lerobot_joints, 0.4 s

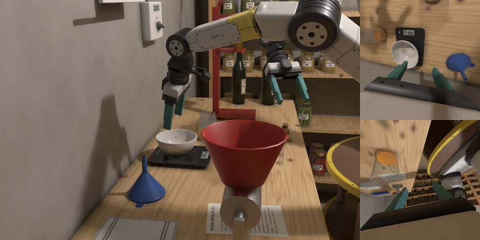R joints 35 14 23 121 31 75 -136, 402 -86 234, -27 74 -61, -94 -34 0, 77. L joints 8 46 27 66 -16 58 6, 775 38 193, 21 -28 -94, 19 95 -24, 77. Camera 498 1100 548, 22 -92 -31, -97 -22 -3
{"right_j1.pos": 34.7, "right_j2.pos": 13.7, "right_j3.pos": 22.8, "right_j4.pos": 121.4, "right_j5.pos": 30.8, "right_j6.pos": 75.3, "right_j7.pos": -135.6, "right_grip.pos": 70, "left_j1.pos": 7.7, "left_j2.pos": 46.2, "left_j3.pos": 27.2, "left_j4.pos": 66.1, "left_j5.pos": -16.5, "left_j6.pos": 57.9, "left_j7.pos": 6.3, "left_grip.pos": 70}

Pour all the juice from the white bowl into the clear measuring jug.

{"done": true}
